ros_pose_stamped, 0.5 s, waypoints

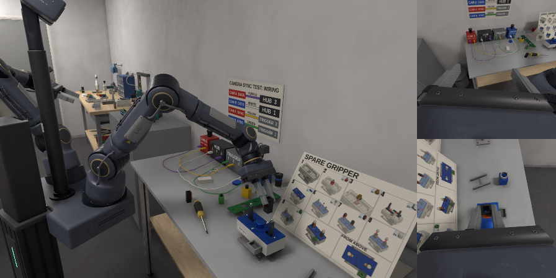R 277 -712 1053, -27 -58 -77, -91 42 0, 20. L 250 340 1284, 69 -58 -43, -66 -75 -5, 110. Base. Camera -452 -1004 1497, 77 56 -30, 59 -81 0
right_pose: {position: {x: 0.2772, y: -0.7122, z: 1.0530}, orientation: {x: 0.509, y: -0.792, z: 0.182, w: 0.285}}
right_gripper: {position: 0.0200}
left_pose: {position: {x: 0.2501, y: 0.3403, z: 1.2841}, orientation: {x: 0.787, y: -0.312, z: 0.505, w: 0.165}}
left_gripper: {position: 0.1100}
base: {forward: 0.0000, left: 0.0000, turn_left: 0.000}

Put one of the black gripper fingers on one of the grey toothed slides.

right_pose: {position: {x: 0.2673, y: -0.7343, z: 1.0448}, orientation: {x: 0.508, y: -0.792, z: 0.182, w: 0.285}}
right_gripper: {position: 0.0004}
left_pose: {position: {x: 0.2501, y: 0.3404, z: 1.2841}, orientation: {x: 0.787, y: -0.312, z: 0.506, w: 0.165}}
base: {forward: 0.0000, left: 0.0001, turn_left: 0.000}
